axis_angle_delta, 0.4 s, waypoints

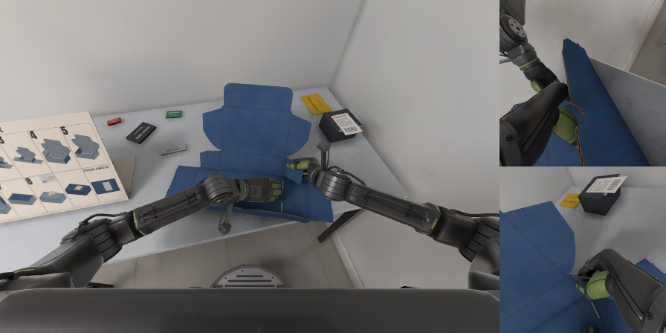R 492 -145 857, 43 71 -55, 65 -67 -36, 0, tips 16 41 123, 22 53 125, 5 52 125, -12 51 121, -26 48 108. L 399 -38 814, 50 -7 -86, 8 100 -3, 96, tips 13 13 122, 22 -106 124, 5 -106 125, -13 -107 122, -28 -104 102. Base. Head 0 55. Camera 93 -1 1417, 57 0 -82, 0 -100 0

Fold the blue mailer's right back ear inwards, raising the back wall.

right position: -0.7 0.0 0.2; rotation: 0.11 -0.64 0.76 11.1; thumb: 0.2 3.5 -2.0; index: -0.2 -1.8 -0.9; middle: 0.0 -1.2 -0.7; ring: 0.0 -0.6 -0.3; little: 0.0 0.0 0.0
left position: 0.3 0.4 -1.2; rotation: 0.80 0.25 0.55 1.1; gripper: 8.9; thumb: 0.6 -0.4 0.1; index: 0.1 0.9 0.3; middle: 0.0 0.0 0.0; ring: 0.0 0.0 0.0; little: 0.0 0.0 0.0
base: -0.1 -0.1 0.0
